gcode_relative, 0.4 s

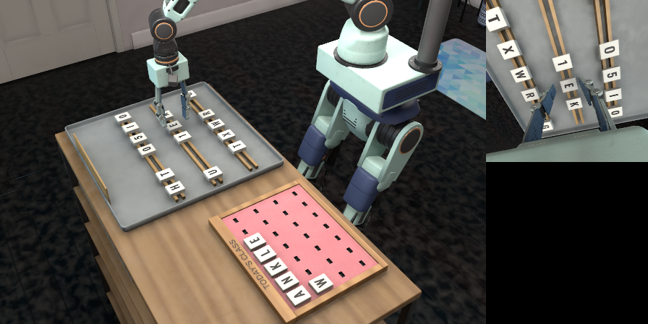R 521 -205 70, -1 1 -100, 100 0 -1, 58. Base. Camera 976 943 957, -38 -65 -66, -85 52 -1

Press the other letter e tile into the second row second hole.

G91 G1 X1.3 Y-9.7 Z-6.4
